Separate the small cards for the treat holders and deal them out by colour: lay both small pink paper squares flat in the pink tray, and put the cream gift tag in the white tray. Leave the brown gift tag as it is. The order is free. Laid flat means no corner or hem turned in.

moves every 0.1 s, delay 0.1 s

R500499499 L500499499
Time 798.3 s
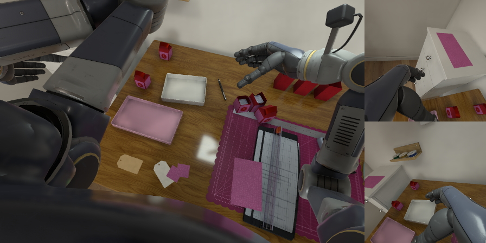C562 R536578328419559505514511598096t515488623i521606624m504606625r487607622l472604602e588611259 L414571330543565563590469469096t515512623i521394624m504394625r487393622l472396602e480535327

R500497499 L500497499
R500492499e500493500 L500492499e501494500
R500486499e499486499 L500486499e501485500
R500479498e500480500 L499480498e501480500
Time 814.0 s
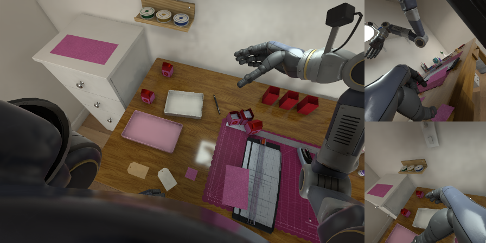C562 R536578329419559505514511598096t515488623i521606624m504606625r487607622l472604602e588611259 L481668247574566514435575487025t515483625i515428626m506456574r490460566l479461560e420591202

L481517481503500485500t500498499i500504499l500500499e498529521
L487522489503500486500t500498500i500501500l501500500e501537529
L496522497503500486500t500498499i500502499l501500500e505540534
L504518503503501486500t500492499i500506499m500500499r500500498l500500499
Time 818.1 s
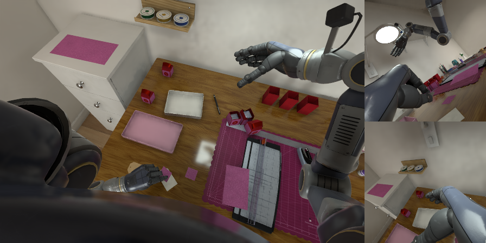C562 R536578329419559505514511598096t515488623i521606624m504606625r487607622l472604602e588611259 L480660276576560527444580480000t515460626i516448626m506456568r490458560l478459555e422599207

L502491545497490507500e502506504
L502493547497489507500t500489497e502509507
L502495547497489507500i501508497e501512511
L502498546497489507500t500487496i501509497m500500499r499500499l501500499e500514514
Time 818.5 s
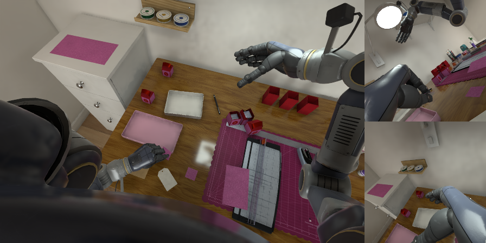C562 R536578329419559505514511598096t515488623i521606624m504606625r487607622l472604602e588611259 L481657297564569534439573467000t515460626i517448626m506456568r490458560l478459555e422603211

L503500546497490506500i502510497e499517519
L502505544497492505500m500500498r500499498l500500498e500520523
L501514539498494504500m500500498r500499498e503521525
L501519531499496503500t500487496e507520524
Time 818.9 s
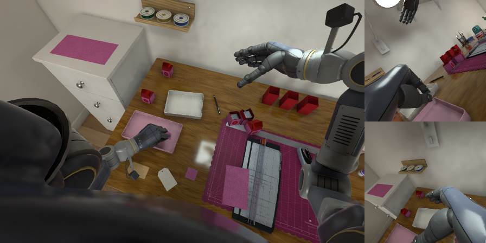C562 R536578329419559505514511598096t515488623i521606624m504606625r487607622l472604602e588611259 L481659317554576538439565456000t516460626i517448626m506456566r490458559l478459553e422612221

L501519521r500500499e508516519
L500514512m500500499e507511513
L500507505t500489497i501509497e504505506
L500502500500499500500t500490497i501508497m500500501r500500501l501500501e501501501
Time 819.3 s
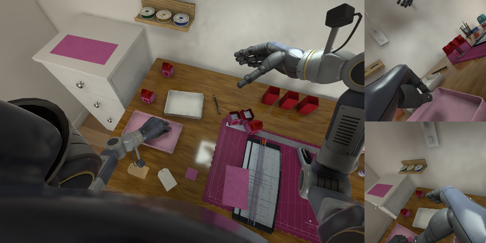C562 R536578329419559505514511598096t515488623i521606624m504606625r487607622l472604602e588611259 L481667326552577538439564454000t516460626i517448626m506456565r490458558l478459553e425617227

L500499499m500500502
Li501509497m500500503r500501502
Ll500500501
hold
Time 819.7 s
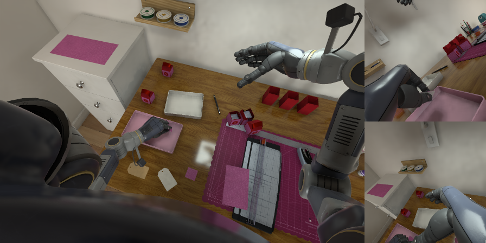C562 R536578329419559505514511598096t515488623i521606624m504606625r487607622l472604602e588611259 L481667326551577539439564453000t515458626i516446626m506456567r490458559l479459554e425617227

L500504499
L500513499
L499515498
L497510497
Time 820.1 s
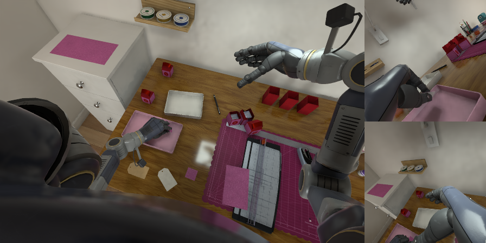C562 R536578329419559505514511598096t515488623i521606624m504606625r487607622l472604602e588611259 L482670326551577539439564453000t515459626i516446626m506456568r490459560l478459554e427618228

L496505496t500493498i501508498m500501501r500500501l501501501
L494502496t500499499i500502499m500501503r500500502l501501502
L493500494t500507499i500495499m500500505r500500504l500501504
L492500493t500508499i499488501m500500506l500501504
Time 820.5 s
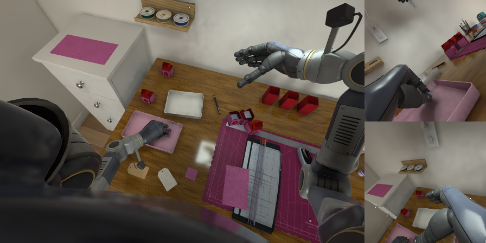C562 R536578329419559505514511598096t515488623i521606624m504606625r487607622l472604602e588611259 L479672325551577539439564453000t515461626i516448626m506457569r490459561l479460556e427617227

L493500494t500508498i499488499m500500504
Lt500505499i499494499r500500502
L499499499t500502500i500500499l500500501
Lr500501501
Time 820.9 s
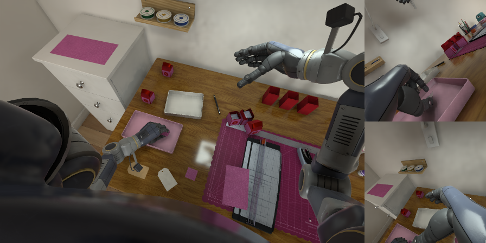C562 R536578329419559505514511598096t515488623i521606624m504606625r487607622l472604602e588611259 L477673323551577539439564453006t515469624i516438625m506456574r490459565l479461559e427617226

Lr500501501
L498495497t500505500i499495500
L494487494e492493494
L493481491500501500500e488489490
